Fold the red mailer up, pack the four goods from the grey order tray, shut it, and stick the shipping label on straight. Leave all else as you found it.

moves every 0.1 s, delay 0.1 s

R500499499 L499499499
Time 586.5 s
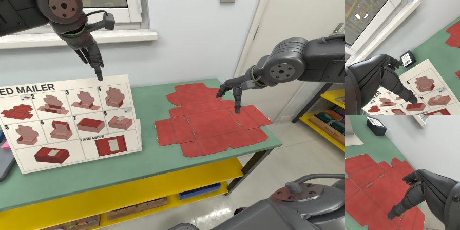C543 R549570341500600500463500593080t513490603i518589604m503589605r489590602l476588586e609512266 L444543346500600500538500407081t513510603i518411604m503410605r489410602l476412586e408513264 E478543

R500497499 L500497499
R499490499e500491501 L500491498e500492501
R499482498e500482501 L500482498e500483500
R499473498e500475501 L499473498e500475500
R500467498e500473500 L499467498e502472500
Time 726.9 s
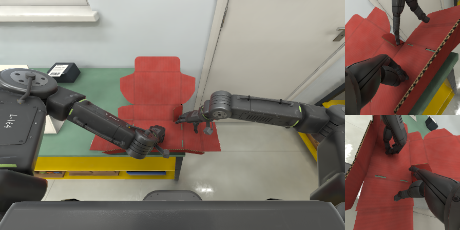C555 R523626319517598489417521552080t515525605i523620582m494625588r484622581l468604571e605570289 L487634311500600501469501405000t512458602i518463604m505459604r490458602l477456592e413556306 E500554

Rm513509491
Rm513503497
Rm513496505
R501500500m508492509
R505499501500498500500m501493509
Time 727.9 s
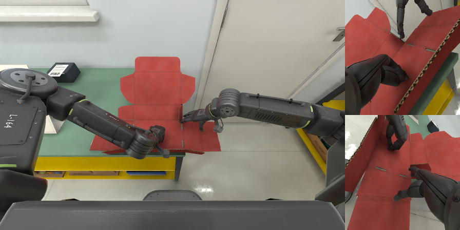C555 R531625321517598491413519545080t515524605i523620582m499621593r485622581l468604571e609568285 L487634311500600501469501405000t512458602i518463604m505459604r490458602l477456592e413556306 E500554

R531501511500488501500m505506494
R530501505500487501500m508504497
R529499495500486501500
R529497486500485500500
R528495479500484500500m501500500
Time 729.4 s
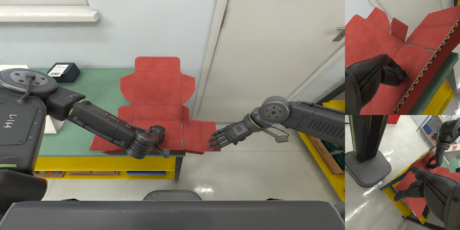C555 R559622300517599504404517476080t515524605i523620582m503630585r485622581l468604571e625559258 L486634311500600501469501405000t512458602i518463604m505459604r490458602l477456592e413556306 E500554

R492502465500488500500
R486503468499493500500
R481504472499498500500
R480504478499502500500
R483503484
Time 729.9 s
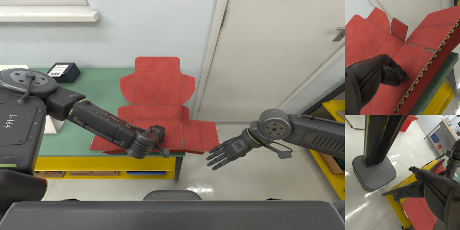C555 R554623287517598506408518465080t515524605i523620582m503630585r485622581l468604571e626559254 L487634311500600501469501405000t512458602i518463604m505459604r490458602l477456592e413556306 E500554

R490502490
hold
hold
hold
hold
R492506501500503500500e497502509
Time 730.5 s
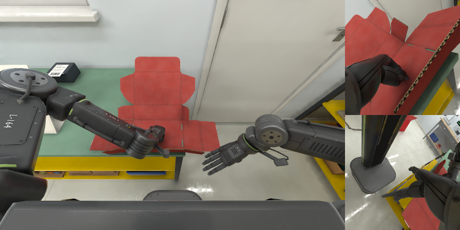C555 R551624283516598506407517466080t515524605i523620582m503630585r485622581l468604571e626560255 L487634311500600501469501405000t512458602i518463604m505460604r490458602l477456592e413556306 E500554

R484511503500506500500
R480514506500508500500
R480512509500509500500
R485506516501511499500
R489499521501512499500
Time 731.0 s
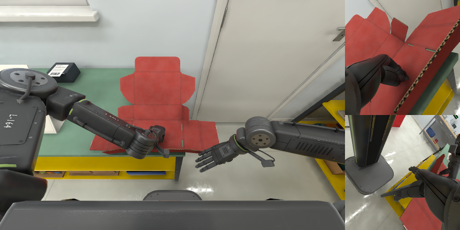C555 R545628286517598504405518475080t515524605i523620582m503630585r485622581l468604571e624563261 L487634311500600501469501405000t512458602i518463604m505460604r490458602l477456592e413556306 E500554

R490495525501511498500l498501498
R489492526501508497500l497502496
R489490526501505497500l496502495
R491487526501502497500
R492486525501500497500l496501498
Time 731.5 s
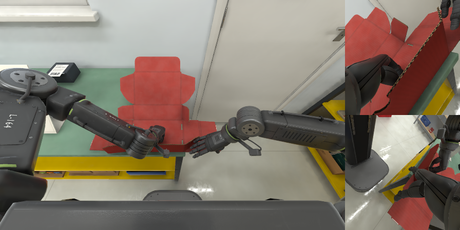C555 R541626296521598502403521488080t515524605i523620582m503630585r485622581l467605569e620565270 L487634311500600501469501405000t512458602i518463604m505460604r490458602l477456592e413556306 E500554

R492486525501498497500l498499502
R491490526500496497500l500497505
R489494526500494498500l503497505e484498525
R487497526501492498500l503498503
R486499526501491498500m499503496r498501498l502500500
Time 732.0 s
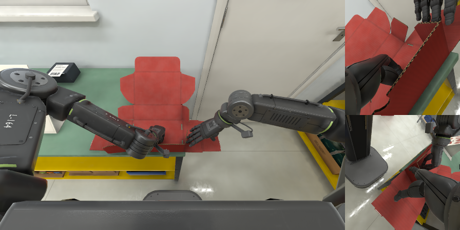C555 R537622307525597504405525483080t515524605i523620582m505629586r485621582l467602573e614565279 L487634311500600501469501405000t512458602i518463604m505459604r490458602l477456592e413556306 E500554

R485502523501490497500m497505493r499500499
R483504520501488498500m496505493r501500500l500501498
R480507516501486498500m496504493r501500500l500501499
R476508513501484498500m497504493e473500526
R475510508502483498500m500504493e472496526
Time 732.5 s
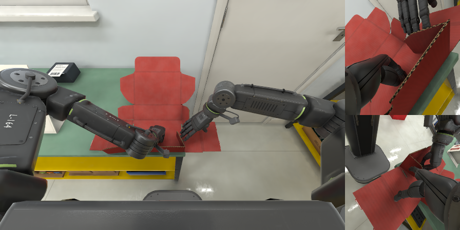C555 R531623316527596509410528467080t515524605i523620582m501632581r485622581l468603571e606566289 L487634311500600501469501405000t512458602i518463604m505459604r490458602l477456592e413556306 E500554

R476510505502483498500m503504493
R483509502502488498500m506504493
R492506500501495499500m507504493
R505504500501503499500m506504493
R517503501501510499500m503503495
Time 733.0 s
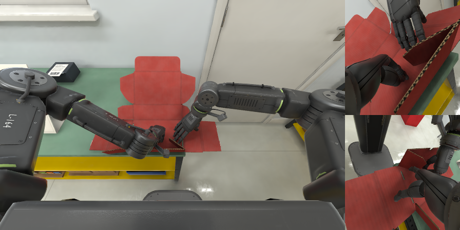C555 R523626318527595515418531452080t515524605i523620582m506635577r485622581l468604571e596565298 L487633310500600501469501405000t512458602i518463604m505459604r490458602l477456592e414556306 E500554

R524502499501514498500m499500500
R526500496501515498500m494495507
R526499492501515498500m491490514
R526498490500514498500m490488514
R525496489500513498500m497491511
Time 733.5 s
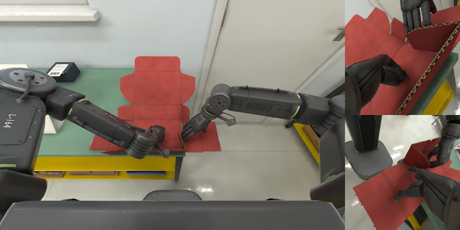C555 R533627317532594511411534470080t515524605i523620582m501630584r485622581l468604571e604564292 L487633311500600501469501405000t512458602i518463604m505459604r490458602l477456592e413556306 E500554

R524494489500512498500m503498502
R522492488500512497500m505503497e518490481
R520491488500511497500m504504495
R513493491
R507497495
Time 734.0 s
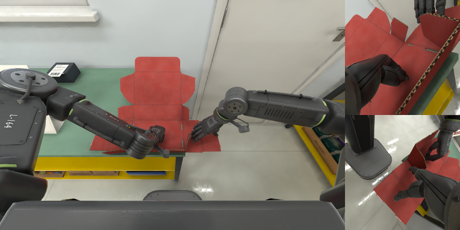C555 R543625312536593505408537486080t515524605i523620582m503628587r485622581l468604571e612562283 L487634311500600501469501405000t512458602i518463604m505459604r490458602l477456592e413557306 E500554

R502499499500501499500
R500500500
hold
hold
R503491503500501501500 L495492502499502500500t505478486i498510494m499506497r499496501l498496501
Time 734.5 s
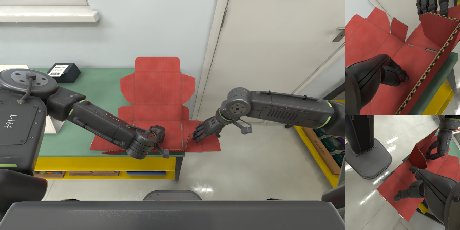C555 R544624311537593505408538487080t515524605i523620582m503628585r485622581l468604571e614561281 L487634311500600501469501405000t512458602i518463604m505459604r490458602l477456592e413557306 E500554

R506482507500503501500 L491478505500505500500t501504502i501488504m499488504r498481504l496485502
R506475509500503502500e502494496 L487465508501507500500t501537505i502462504m500461504r499461502l497468499e476466487
R503473507500503501500e502489499 L484461507502510499500t500548503i501455501m499453501r499460499l500463494
R499473505500503501500 L478466508504513499500t501548500i499461498r502473497l502475494e458475471
R494474505500503501500 L472471510505516498500i498479495r502487497e447491458
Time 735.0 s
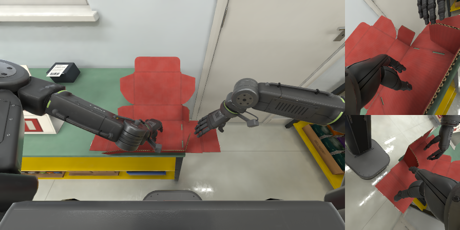C555 R546616313536593503407536490080t515524605i523620582m503628585r485622581l468604571e615559279 L482623313500600502460502408056t512492607i520426608m504421608r488419605l474422591e407548302 E500554

R489476505500503501500e495486509 L467475511507518498500r501494498l502493496
R485479505500503501500 L466477512507519497500e449500446
R480485504500503501500e488486517 L466478512507519497500m500499500e454503444
R475492504500503500500 L466478512507519497500e462506444
R472496504500503500500 L465480513508519497500e468506446
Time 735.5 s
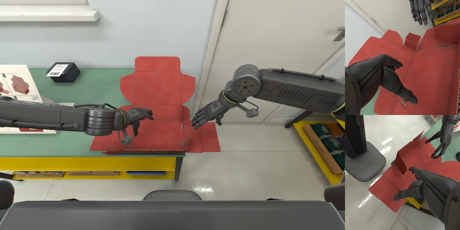C555 R541607316534594502406534495080t515524605i523620582m503628585r485622581l468604571e613553283 L469613318505599510437511423081t513510603i518415605m503411605r489410602l477412586e385545282 E500554

R471499505 L465483516508519496500e475506452
R471500504500502500500 L465489518508518495500e482507460
R472501504500502500500 L464494520509518494500e487508467
R473501504500503501500 L464497522509517493500
R474501505501503501500 L463497523509516493500
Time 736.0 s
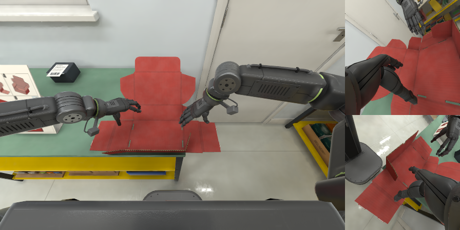C555 R529607318535594500406535498080t515524605i523620582m503628585r485622581l468604571e605552292 L454608326516597518420523445081t513510603i518415605m503410605r489410602l477412585e375547262 E500554

R476506504501502500500 L463498524509516493500
R478512503 L464499523509517493500
R480518502500500499500 L466499523509518492500
R482521501500500499500 L468499523509518491500
R482522500500500498500 L475506526509518491500
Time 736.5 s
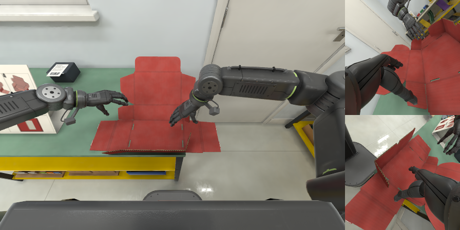C555 R519611320536593499407536500080t515524605i523620582m503628585r485622581l468604571e596554299 L439608336530592523412537469081t513510603i518415605m503410605r489410602l477412585e373552258 E500554

R482523500 L483514529508517490500e514523533
R485524500 L492522530507517490500
R489525500 L497526528507516489500e525539541
R493526499501500500500 L506526521508514489500
R496526498 L513525513508512488500
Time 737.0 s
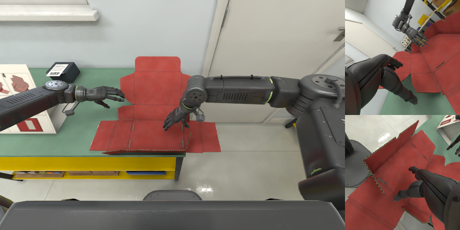C555 R512621320537593499407537500080t515524605i523620582m503628585r485622581l468604571e589559303 L434614348550584522415552496081t513510603i518415605m503410605r489410602l477412585e380561271 E500554

R498524498 L516520506506508491500e520535516
R500521499e495509501 L514514503
R501514499 L509508501
hold
hold
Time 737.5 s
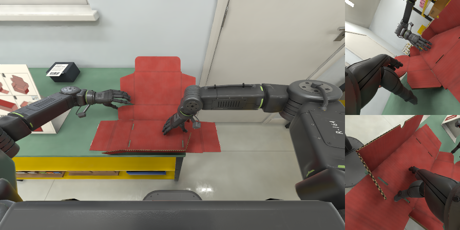C555 R511630320538593500407538500080t515524605i523620582m503629585r485622581l468604571e586563304 L439621351560577522421560507081t513510603i518415605m503410605r489410602l477412585e387574278 E500554

Rm500499502
Rm501497505
Rm501495506
hold
Rm501496504
Rm501497503 L502499500
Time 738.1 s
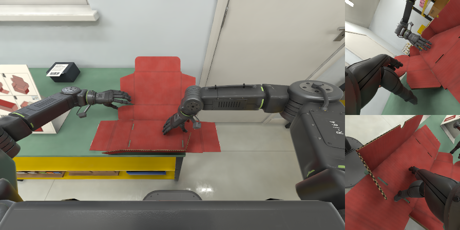C555 R511630320536593500407536501080t515524605i523620582m504628587r485622581l468604571e587563304 L439621351560577522420560507081t513510603i518415605m503410605r489410602l477412585e387574278 E500554

Rm500498501
Rm500499500
Rm500500499
hold
Rm500500501
Rm500497505
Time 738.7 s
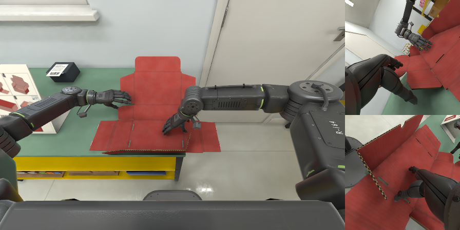C555 R511630320537593500407537501080t515524605i523620582m504629585r485622581l468604571e587564304 L439621352560577522420560507081t513510603i518415605m503410605r489410602l477412585e387574278 E500554

Rm500495507 L502500498
L506501497501501500500
L511501495500502500500e503508499
Rm500501499 L517502493500503501500
Rm500505493 L519500489498503503500e500508495
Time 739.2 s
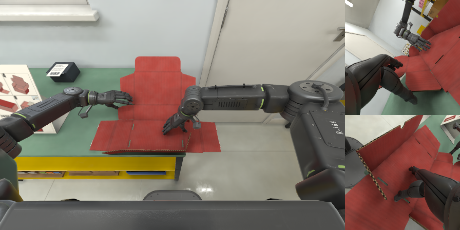C555 R511630320536593500407536500080t515524605i523620582m504628587r485622581l468604571e587564304 L441622351560577522421560508081t512510603i518415605m503410605r489410602l477412585e387575278 E500554

L517496483496503506500
Rm498505493 L514493480494502510500e492497489
Rm497505493 L512491480494501513500t503496502
Rm496505493 L512491482493500515500t504496502
Rm497504493 L511491484494499516500
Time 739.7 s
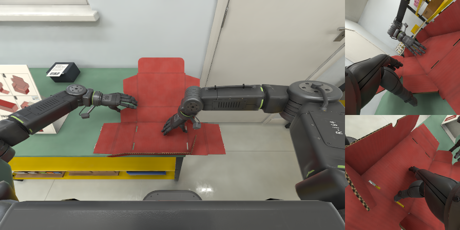C555 R511631320537593500407537500080t515524605i523620582m503633581r485622581l468604571e587564304 L447621344550585515414550507081t512511603i518415605m503410605r489410602l477412585e385575274 E500554

Rm500499501 L511493486494499516500
Rm502497505 L512495488494499516500t499500500
L513497490494499517500t499501500
Rm503500500 L514498491494499517500
Rm505500500 L513499492495499516500
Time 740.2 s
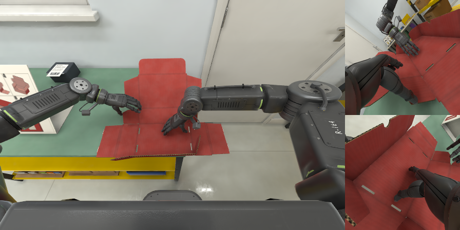C555 R511631320537593500407537500080t515524605i523620582m502632582r485622581l468604571e586564304 L451619338528596507404528502081t513510603i518415605m503410605r489410602l477412585e383568275 E500554

Rm505500499 L512499492495499513500
Rm504499501 L509499494497500509500
Rm501498502 L505498496498500505500
R500500499m498494507
Rm495492509
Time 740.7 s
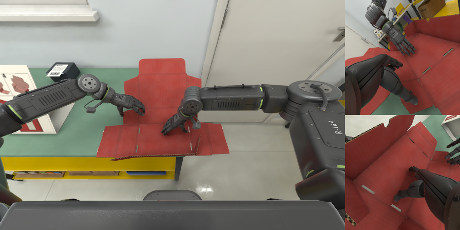C555 R511631320537593500407537500080t515524605i523620582m507632582r485622581l468604571e586564304 L454619336513599502401513500081t513510603i518415605m503410605r489410602l477412585e384565278 E500554

Rm493489511
Rm492488511
Rm493490510
Rm495493507
Rm499496505
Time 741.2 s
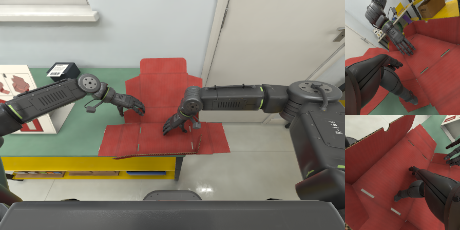C555 R511630320536593500407536500080t515524605i523620582m500626589r485622581l468604571e586564304 L454619336513599502401513500081t513510603i518415605m503410605r489410602l477412585e384565279 E500554

Rm503499501 Lt502499501i500495498
Rm506502498 Lt525482502i501491496m500494499r500498500
Rm508503496 Lt546457492i503477488m500481495r499490496l498497498
Rm509504494 Lt547433476i504472482m500469487r498482491l495493495
Rm508504494 Lt519424461i504475482m501470483r497477486l492488490
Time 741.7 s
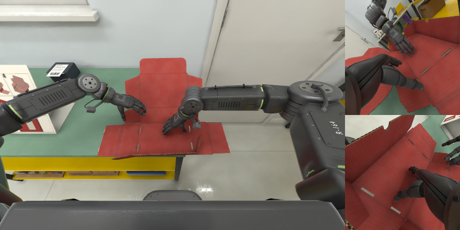C555 R511631320536593500407536501080t515524605i523620582m505629585r485622581l468604571e586564303 L454619336513599502401513500073t547486603i519402600m503398603r489404600l476410585e384565278 E500554

Rm503502497 Lt491439465i502484486m501483489r497479485l492488488
Rm496499501 Li501492492m500492493r498488491
Rm489496506 Lt486485491m500495496r499493493
Rm487492509 Lt492495499i500497497
Rm487492509 L498500500m500498498
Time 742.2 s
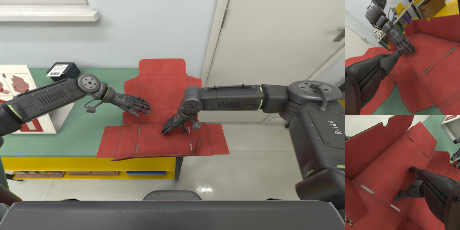C555 R511631320537593500407537500080t515524605i523620582m505631583r485622581l468604571e586564304 L454619336513599502401513500024t549414563i522384587m504372587r486380584l467397572e384565278 E500554

Rm490488511 L491502501t498499500i501496495m500499499
Rm495489510 L482503502500499500500m500500499
Rm503495506 L471504503500498499500i500500499
Rm511498502 L464504503500497499500t501500499
Rm513502498 L461504503499497499500i500500499
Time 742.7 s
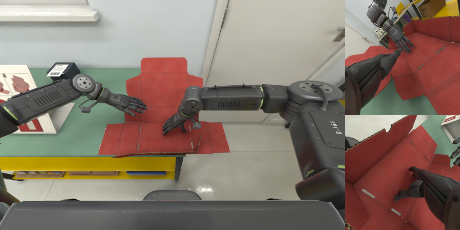C555 R511630320536593500407536500080t515524605i523620582m497627588r485622581l468604571e586564304 L447620337513599502401513499023t547413563i522382585m504371585r485379582l467397572e383565277 E500554

Rm513505493 L461504503499497499500t499500500i500497496
Rm513505493 L461505503499497499500t499500500e495497492
Rm512504493 L460506503500497499500
Rm505504493 L461507504500497499500
Rm496505493 L463511506499497499500m500500501
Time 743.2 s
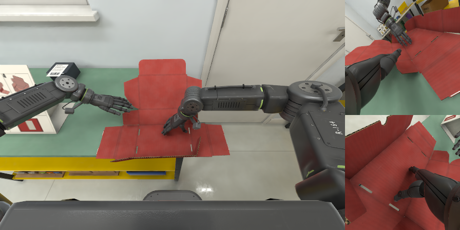C555 R511631320537593500407537501080t515524605i523620582m513631583r485622581l468604571e586564304 L430623339516599502401516495024t546413562i522382585m504371585r485379582l467397572e380565271 E500554

Rm487505493 L467515510498497499500
Rm487505493 L471520513497497499500
Rm490500500 L476523514497497499500
Rm500497504 L485525513
Rm503495507 L497529511498499500500
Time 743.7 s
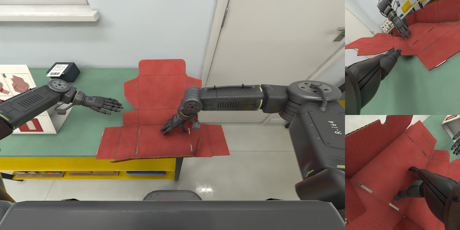C555 R511631320537593500407537500080t515524605i523620582m499635577r485622581l468604571e586564304 L417630344518598499402518490024t546413562i522382585m504371586r485379582l467397572e383568274 E500554

Rm504495506 L511527509
Rm505494508 L525521505
Rm506491510 L531512502e508505509
Rm507489512 L529506500
Rm506491509 L522503500
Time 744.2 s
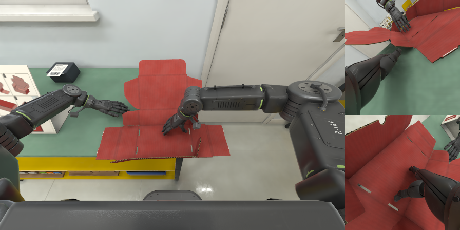C555 R511631320537593500407537501080t515524605i523620582m505629585r485622581l468604571e586564304 L424640347518598497402518489024t546413562i522382585m504371586r485379582l467397572e388574279 E500554

Rm503493507
Rm499497503 L506500500
Rm496499500
Rm494501497
Rm492502496
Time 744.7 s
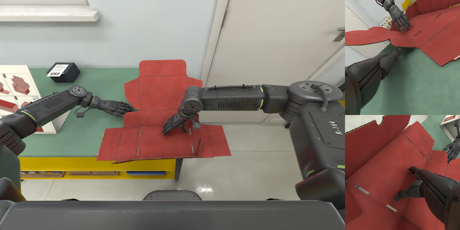C555 R511631320536593500407536501080t515524605i523620582m505628586r485622581l468604571e587564304 L428641347518598497402518489024t546413562i522382584m504371586r485379582l467397572e389574280 E500554

Rm492502497 L500499498
Rm493501499 L498497491499499500500
Rm498496505 L495494482
Rm504495507 L495490476
Rm510495507 L497486474i501500500
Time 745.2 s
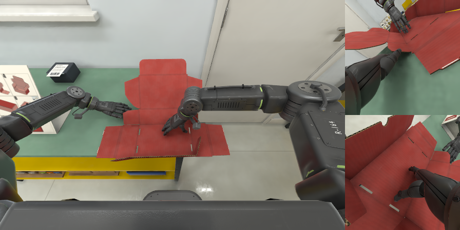C555 R511631320537593500407537500080t515524605i523620582m498630583r485622581l468604571e586564304 L427640343518598497402518488024t546413562i522382584m504371586r485379582l467397572e387574278 E500554

Rm513495506 L500484474499500500500
Rm513494506 L502482475499499501500i501498497
Rm511494505 L506481476499499503500i500497495
Rm504495504 L510480478500498505500i500496495
Rm495497503 L514480478501497507500i501496494
